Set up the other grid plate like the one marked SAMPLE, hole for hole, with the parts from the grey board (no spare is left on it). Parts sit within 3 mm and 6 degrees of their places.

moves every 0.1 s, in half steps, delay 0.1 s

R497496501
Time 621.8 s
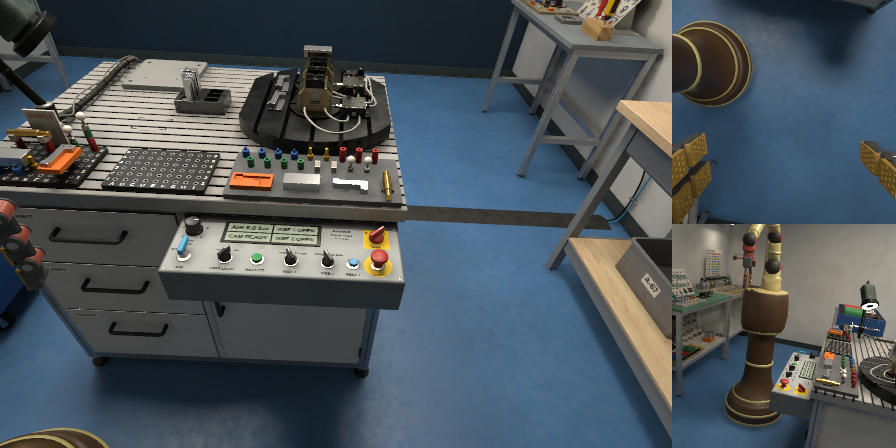C542 R415574303501600500597499523132e329443309

R497496501 B500499500
B499497500
B499494500
B498490500
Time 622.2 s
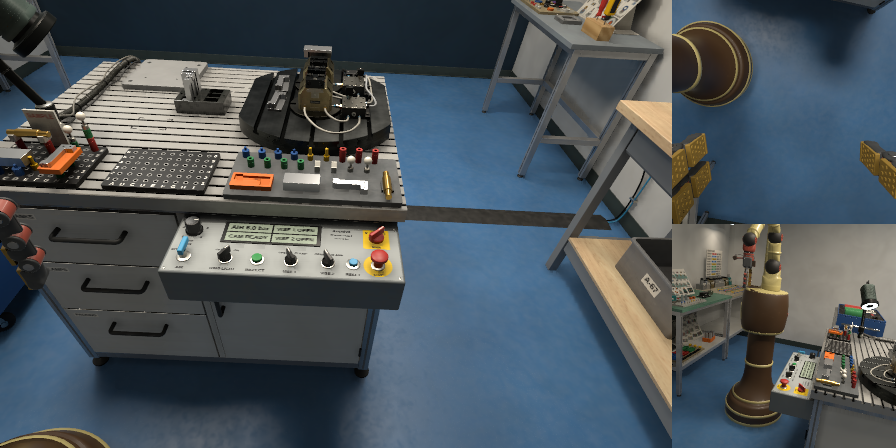C542 R416573303501600500597499523132e329443309

B497486500
B496483500
B496480500
B495477500
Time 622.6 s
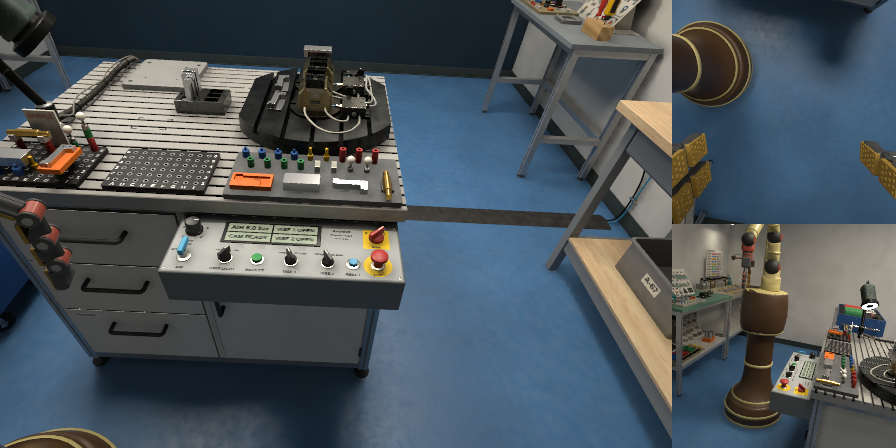C542 R422574303501600500597499523132e335443309

B494473500
B493470499
B493467499
B492465500
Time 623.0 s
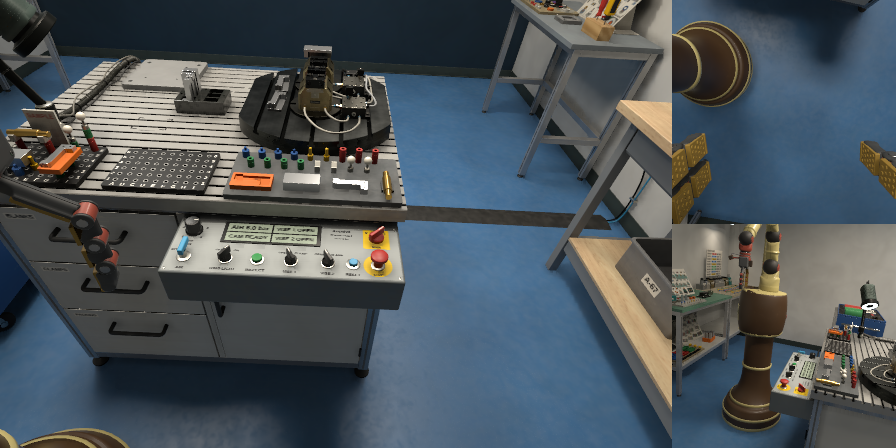C542 R433574303501600500597499523132e345443309

B492462500
B492460500
B491458499
B490456499
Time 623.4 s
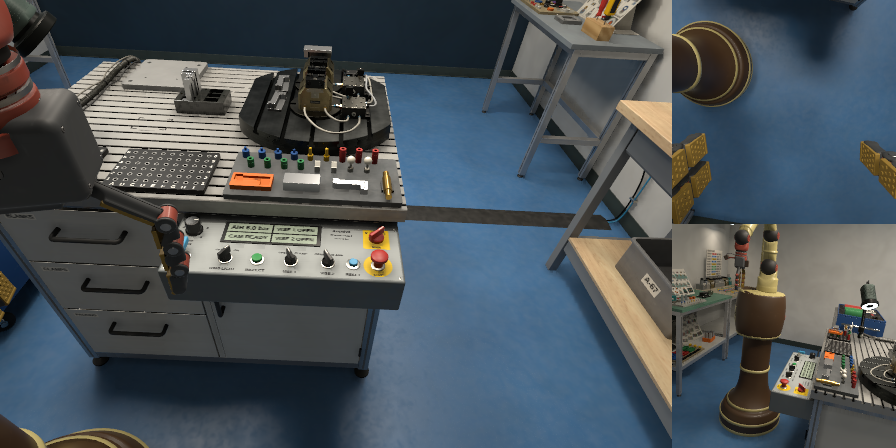C542 R449574303501600500597499523132e360443309

B490454500
B490453500
B490451500
B489450499
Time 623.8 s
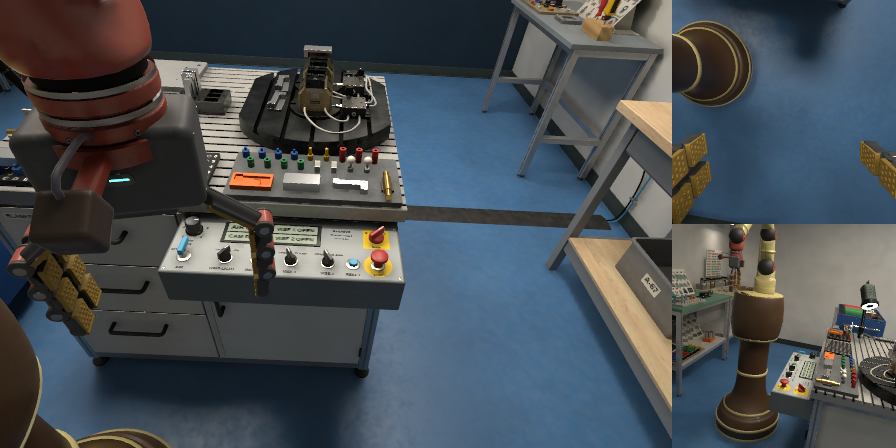C542 R468574303501600500597499523132e379443309

B489449499
B489449499
B489448500
B489448500
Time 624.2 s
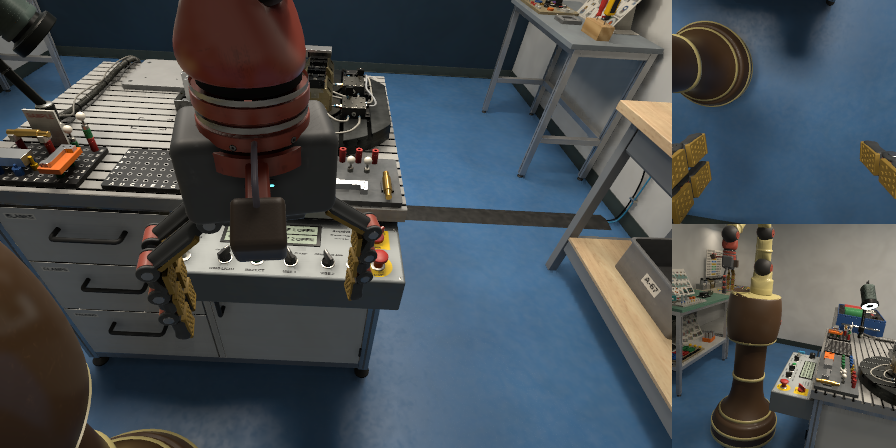C542 R488574303501600500597499523132e399443309

B488448500
B489449499
B489449499
B489450500
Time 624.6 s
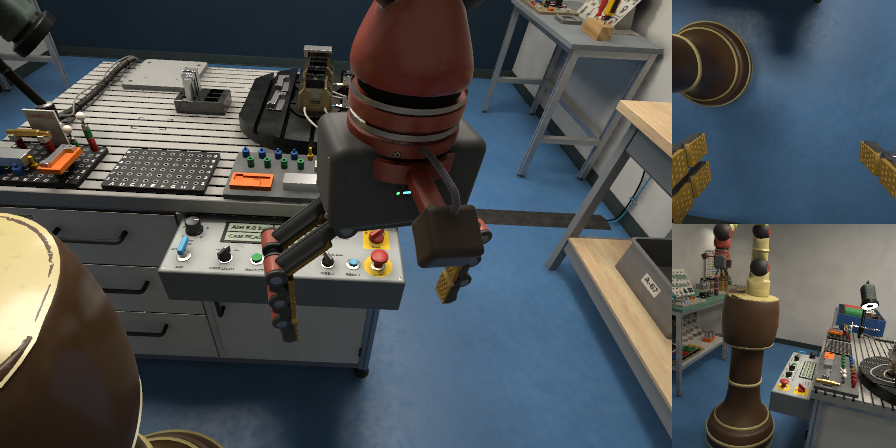C542 R510574303501600500597499522132e421443309

B489451500
B490452500
B490453499
B490455500
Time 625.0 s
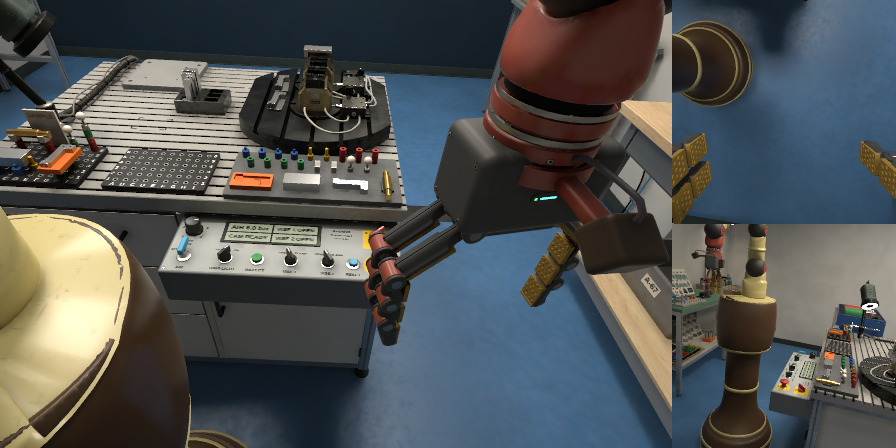C542 R530574303501600500597499522132e441443309

B491457500
B491459500
B492462499
B492464499
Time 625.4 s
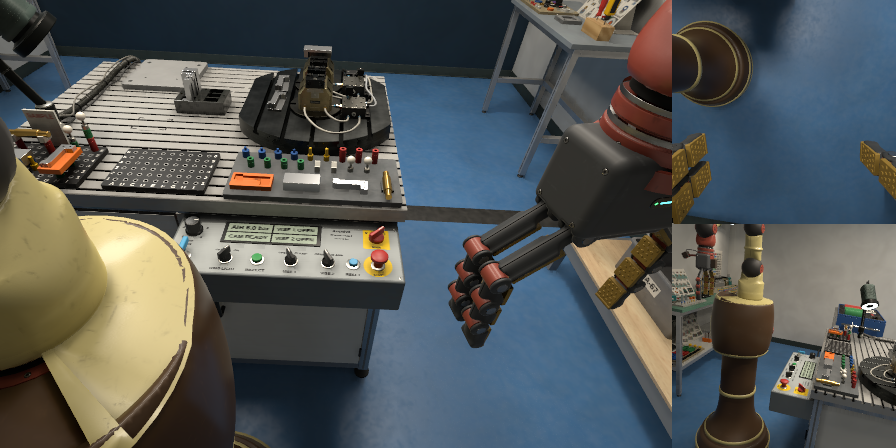C542 R547574303501600500597499522132e459443310

B493467500
B493470500
B494473500
B495475500
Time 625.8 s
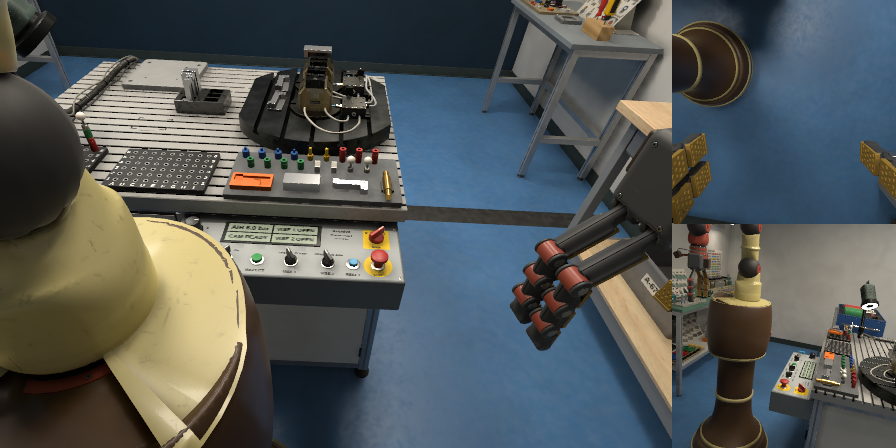C542 R560574303501600500597499522132e472443309

B496478500
B496482499
B497486499
B497489500
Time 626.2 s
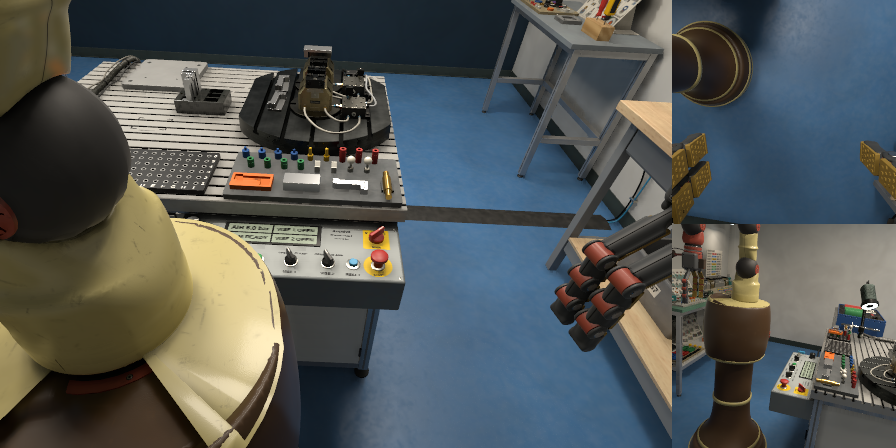C542 R569574303501600500598499522132e481443310

B498492500
hold
hold
hold
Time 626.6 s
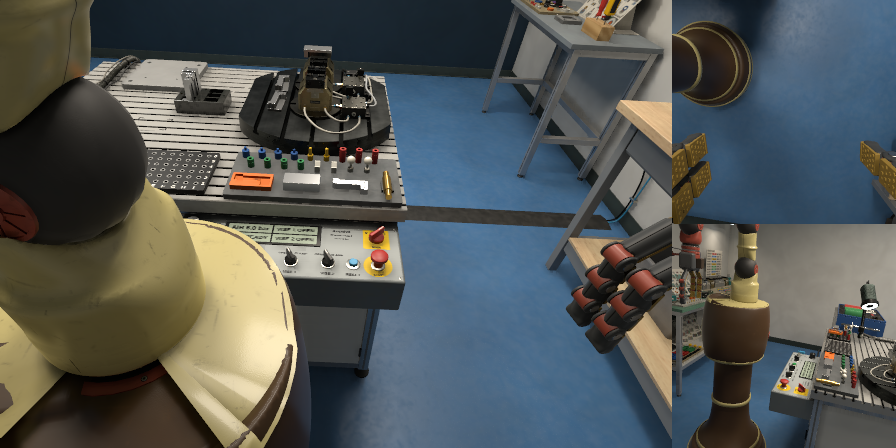C542 R572574303501600500598499522132e485443309

hold
hold
hold
R497498507
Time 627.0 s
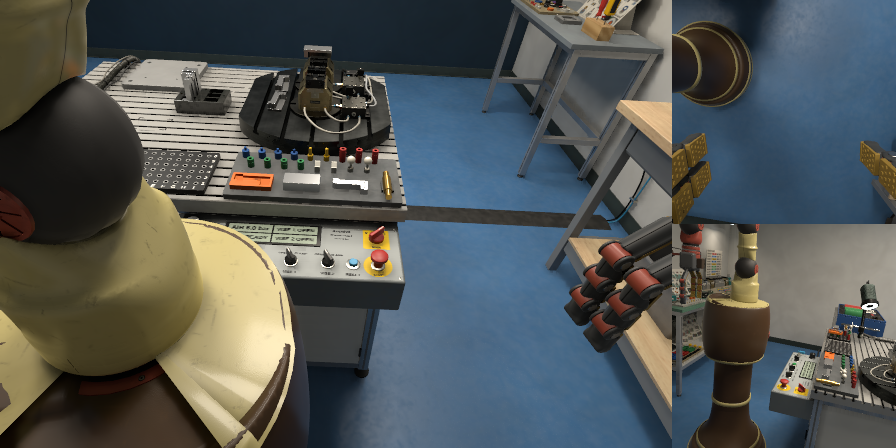C542 R571574303501600500598499522132e485443309

R495498517
R491498537500502500500
R488498556
R485500576500504500500
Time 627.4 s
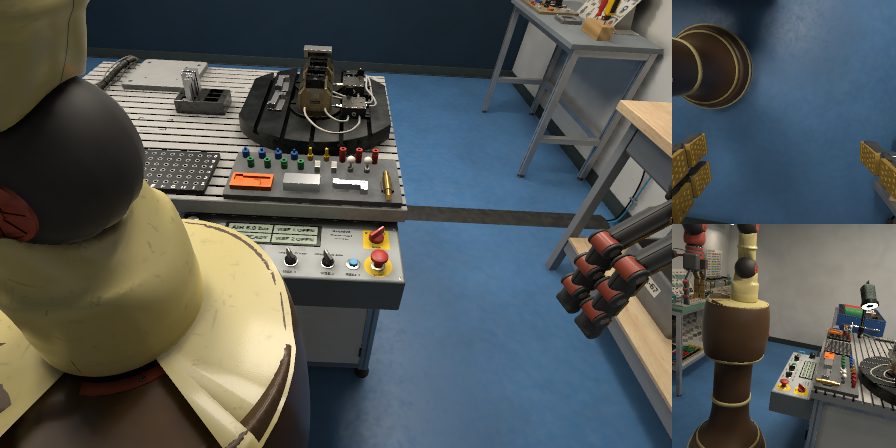C542 R571574308501600500598499521132e485443311

R485504593
R482504605500504500500
R480502611500504500500
R477502612503504499500
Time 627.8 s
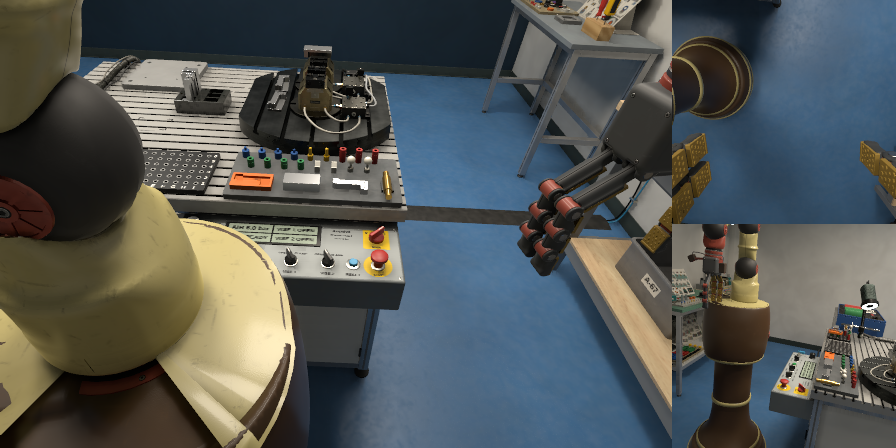C542 R568575327501600499598499519132e483443316

R475504611503504499500
R476506609503504499500
R477506607502504501500
R472508603502504501500
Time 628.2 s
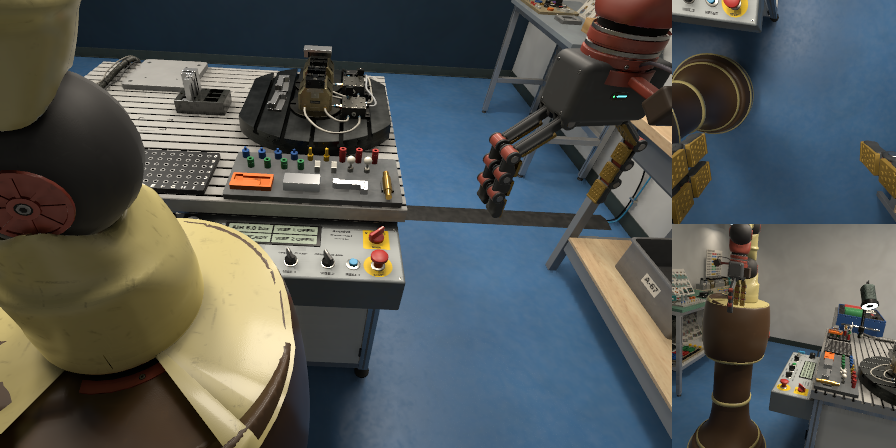C542 R563576349502600499599499516132e482443324

R467510601502504501500
R461512599504504500500
R457512597504504500500
R453512593502504501500
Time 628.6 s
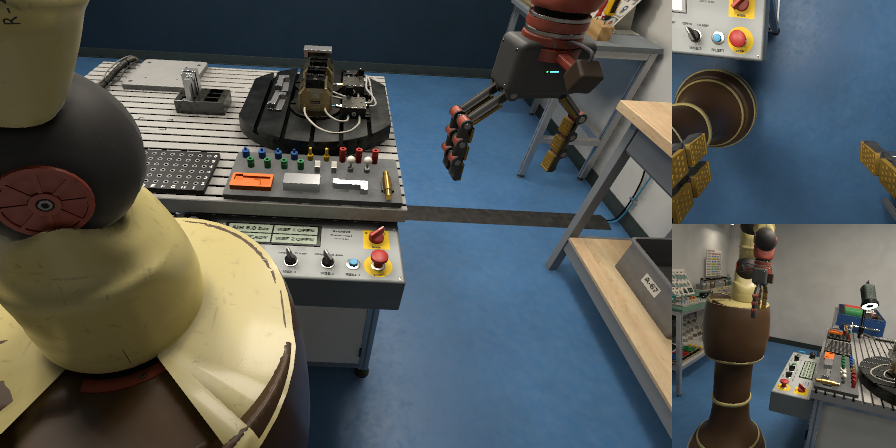C542 R557579370501600499599499512132e482444332

R449512591502504501500
R445516590502504501500
R440520587504504502500
R434522585504504502500
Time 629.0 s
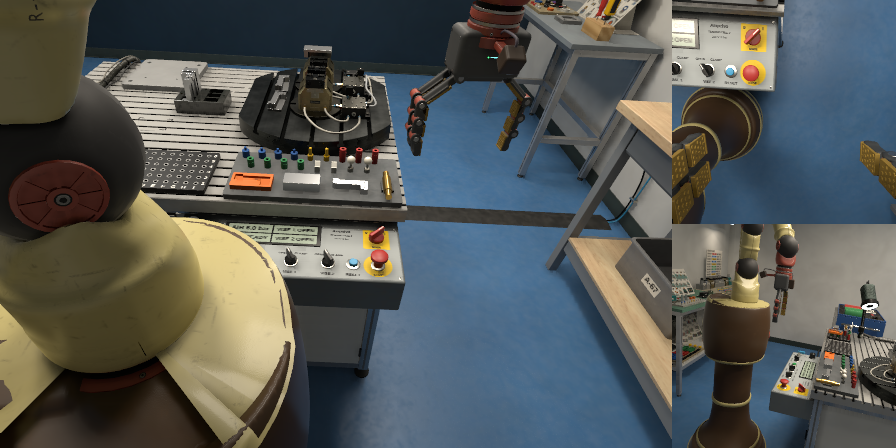C542 R546582389501600499600499509132e480446340

R429520581502504501500
R426522578503504499500
R421524575502504501500
R417524574502504501500
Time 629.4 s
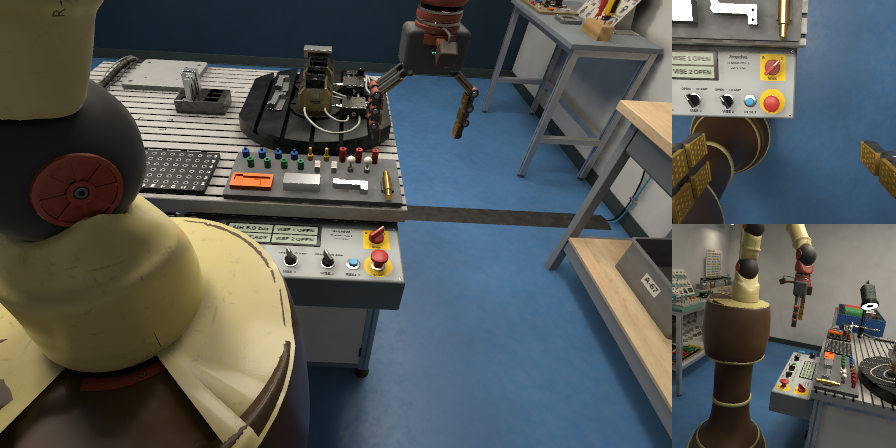C542 R532587405502600499600498506132e477448348

R419522575504504502500
R419522575504504502500
R419524575502506501500
R421524575502504501500
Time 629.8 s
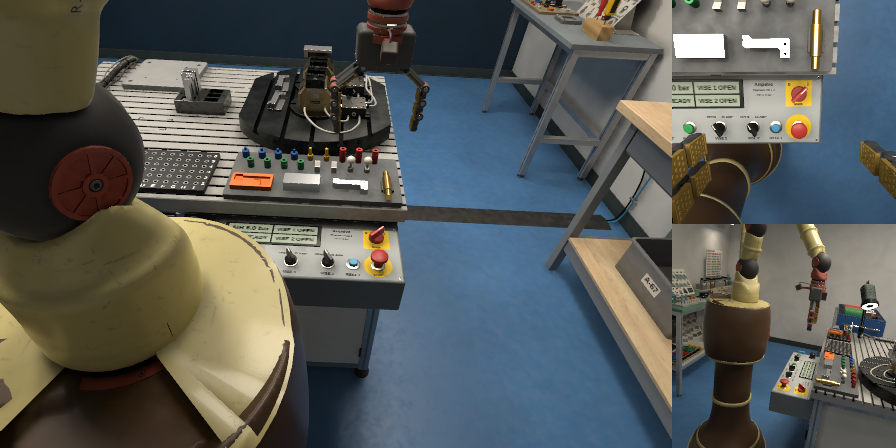C542 R516592421502600499600498503132e473450356

R423522576502504501500
R428520574504504502500
R433520567504504502500
R442518556
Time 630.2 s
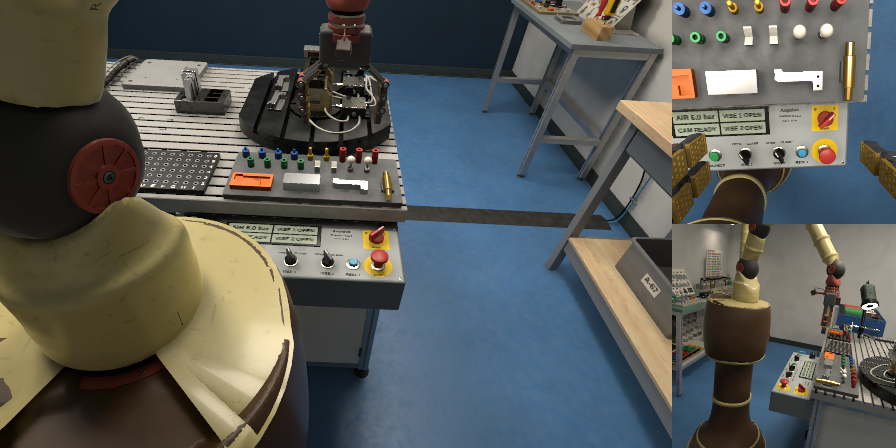C542 R501598436502600499600498499132e468454367

R454512543501502503500
R469506528
R482502516502502501500
R491500505
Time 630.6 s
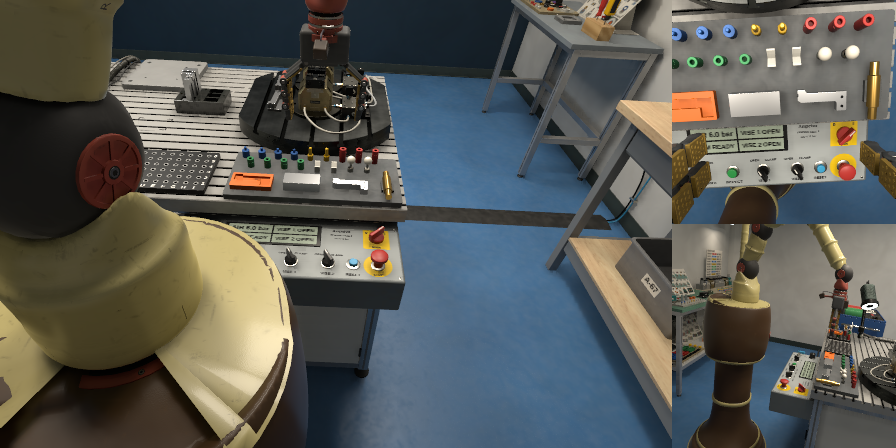C542 R493600444501600499600499498132e465458373

R496498500
hold
hold
hold
hold
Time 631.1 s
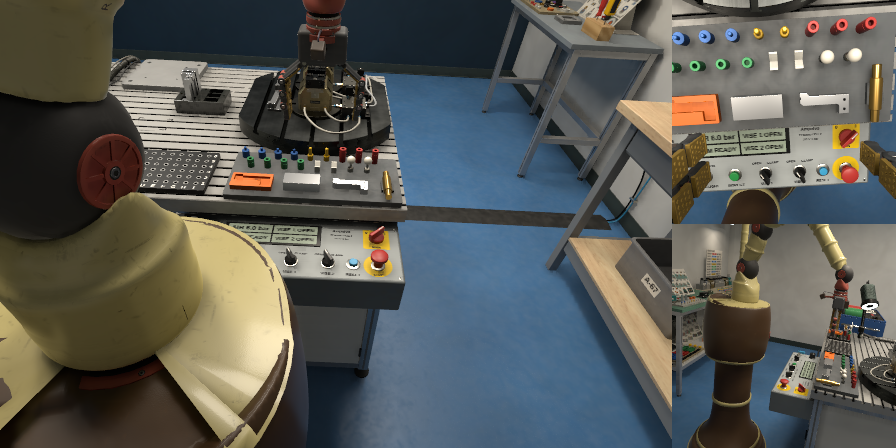C542 R492601445501600500600499497132e465458374

R498494495
hold
hold
hold
hold
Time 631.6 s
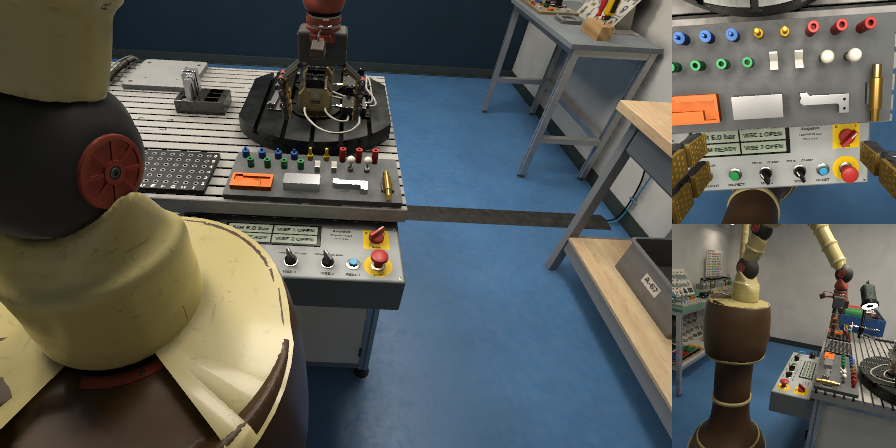C542 R492600445501600500600499497132e465458374

R492496499
R483498499
R468500500
R452502500
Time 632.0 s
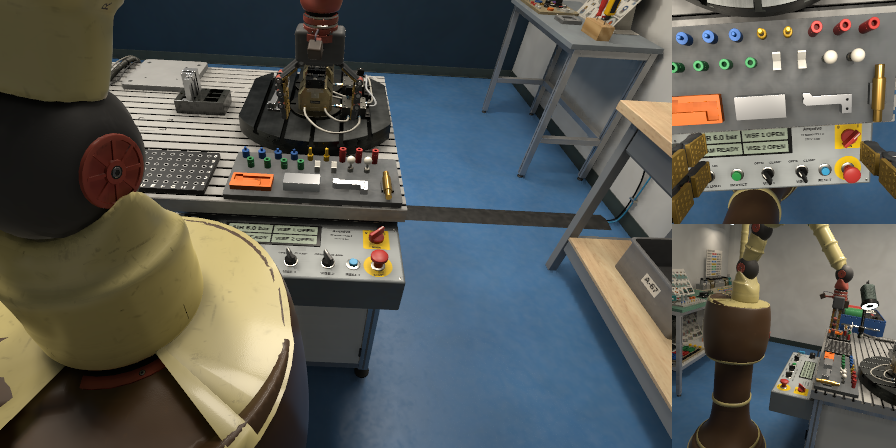C542 R490601445501600500600499497132e464458374

R435504499
R422508500
R409508501
R401508504
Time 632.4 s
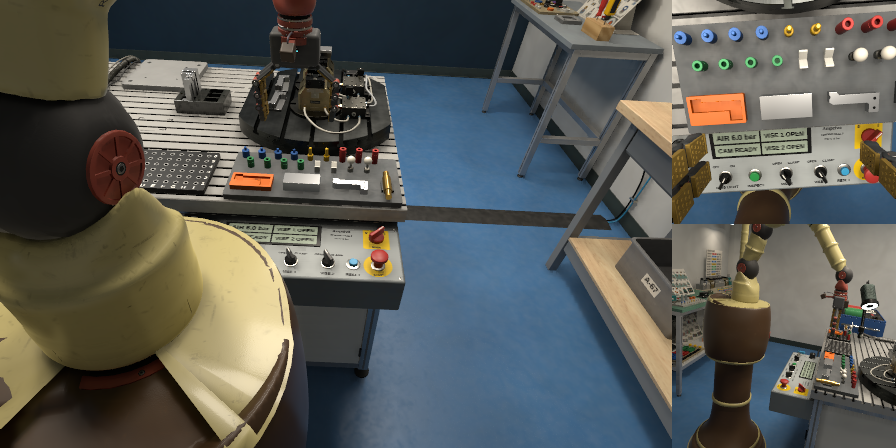C542 R477603446502600500600498497132e459458374

R397508502499502502500
R397512502
R394512504
R394512504
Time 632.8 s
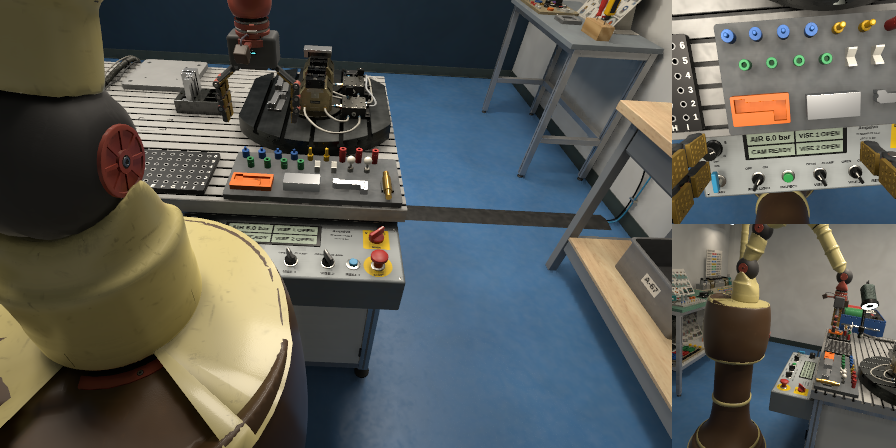C542 R456605447502600499600498496132e450458376

R392510505502502501500
R393510503
R393512503
R394514504
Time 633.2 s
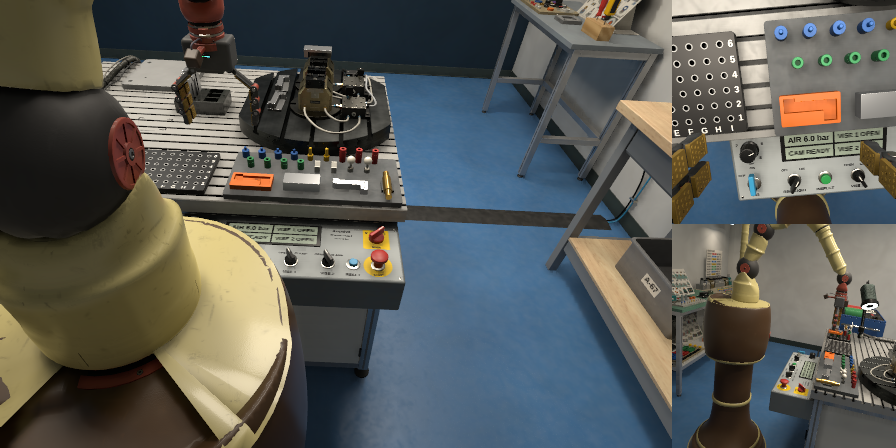C542 R435608448503600500600497495132e439459378

R396514504
R402514502
R409510501501502503500
R418506500
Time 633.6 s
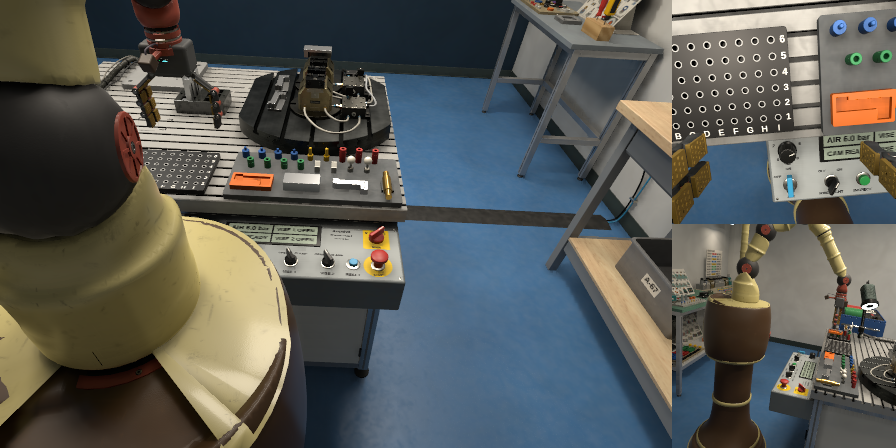C542 R414611448503600500600497495132e429463380

R432504502
R445504501
R465502501
R478498500
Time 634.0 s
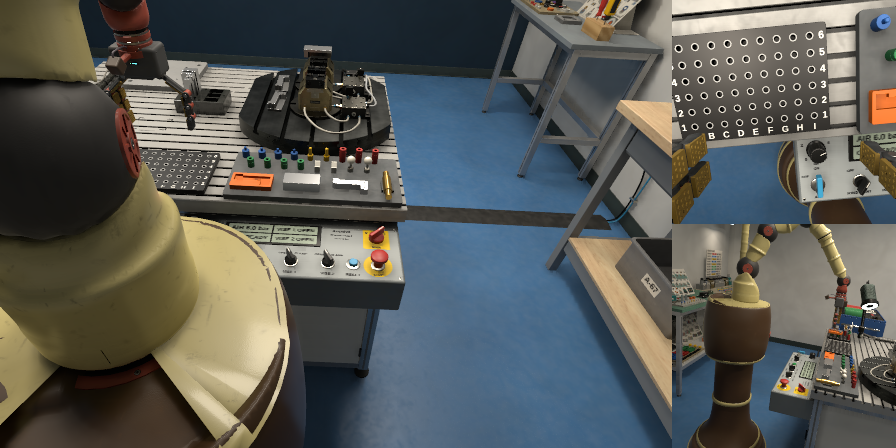C542 R400613449502600500600498494132e421465382

R492496499
hold
R503496499499500502500
hold
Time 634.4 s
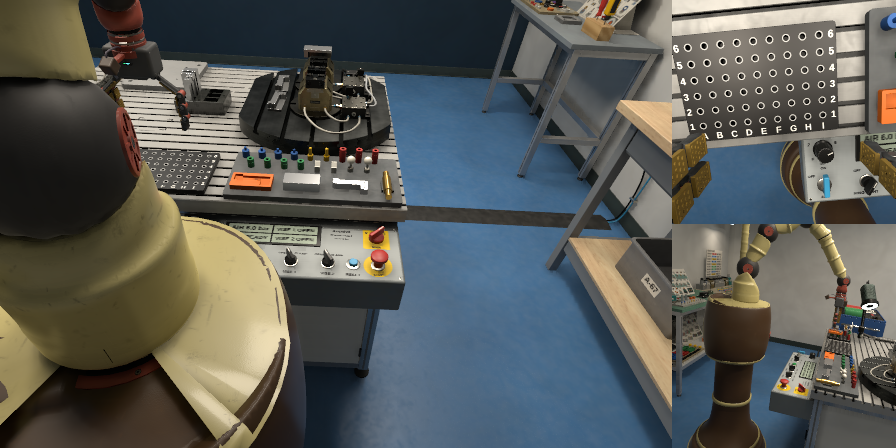C542 R398613449502600500600498494132e419466382

hold
R494496498
R484496496
R467496497
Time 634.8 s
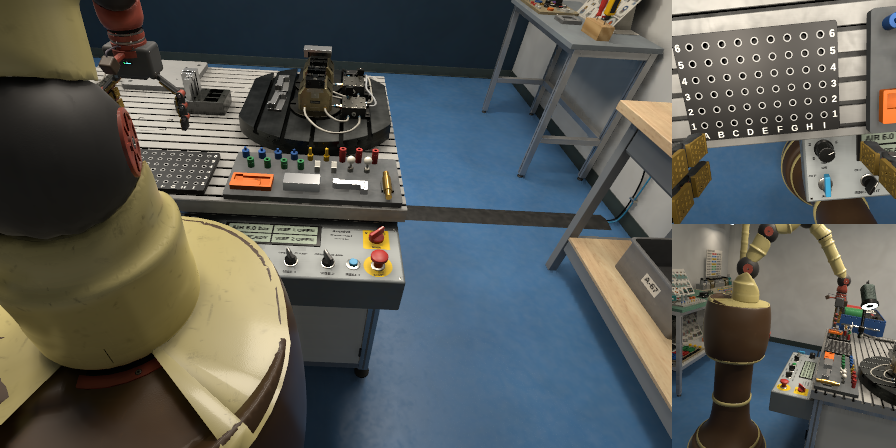C542 R397613449501600499600499494132e419466382

R450496496
R428496496500498500500
R414498494
R399496497
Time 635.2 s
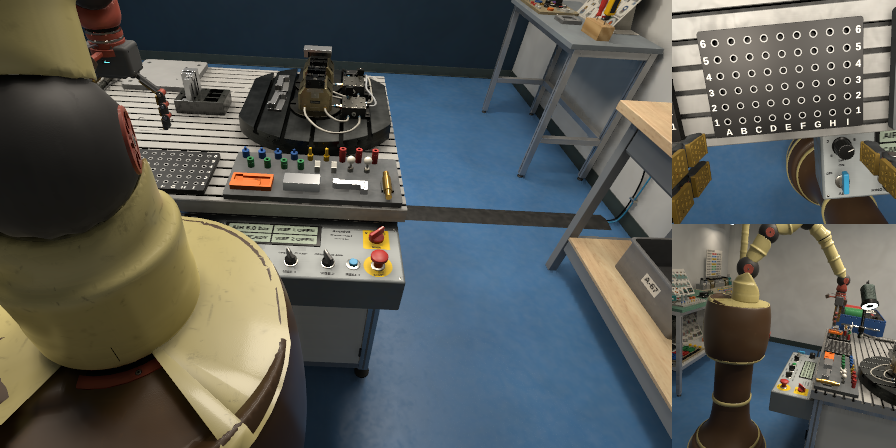C542 R385613448502600499600498495132e414467382

R395498497501498503500
R390496498
R389498497501498503500
R388496499499498502500
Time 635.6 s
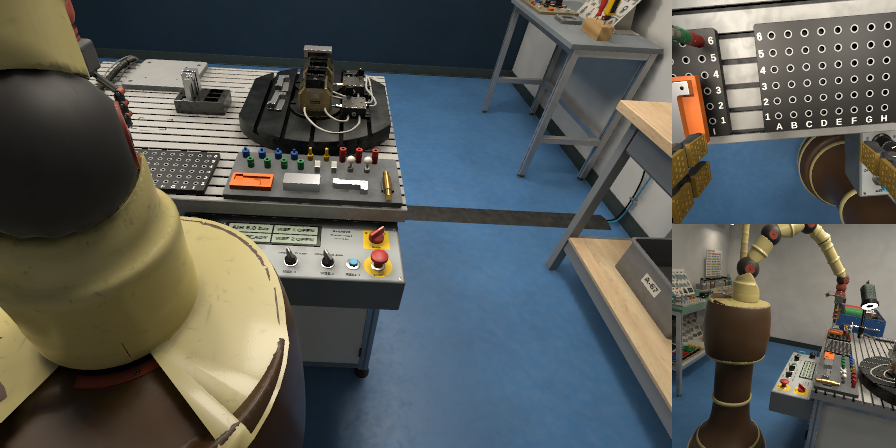C542 R363613448502600500600498496132e403471382

R388496499
R388496499501498503500
R390498498501498503500
R396496495
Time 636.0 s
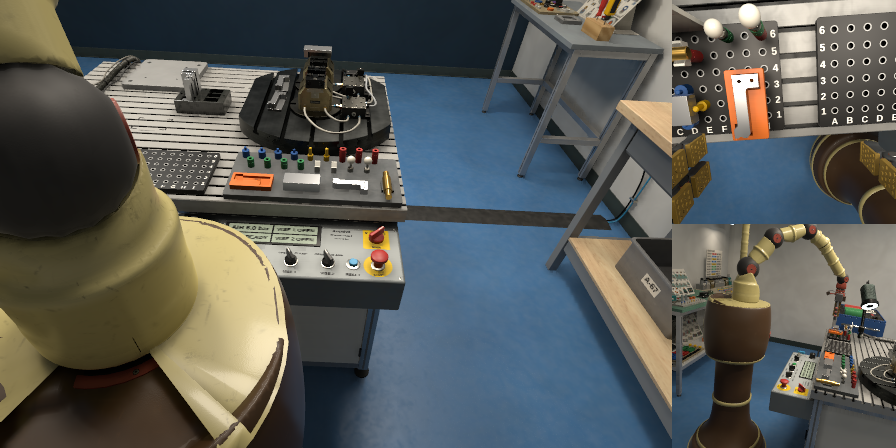C542 R340613448502600500600498497132e391478382

R405494495499498502500
R420494495
R439494496501498503500
R461494499
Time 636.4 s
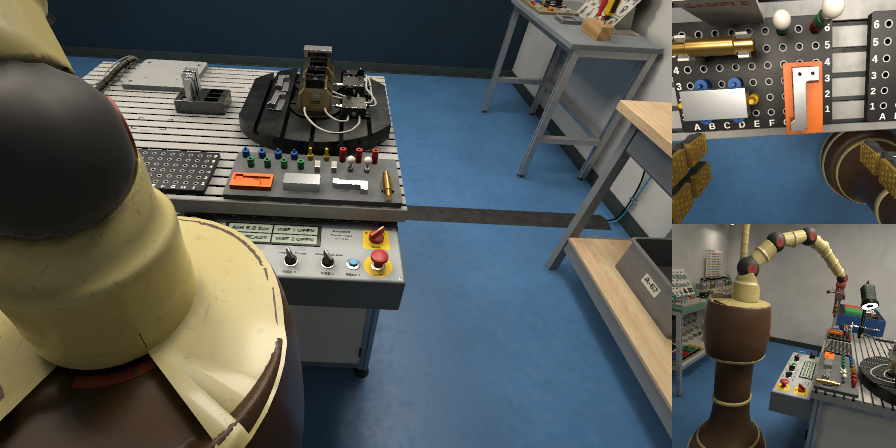C542 R321613447502600499600498498132e381486382

R477494499
hold
hold
hold
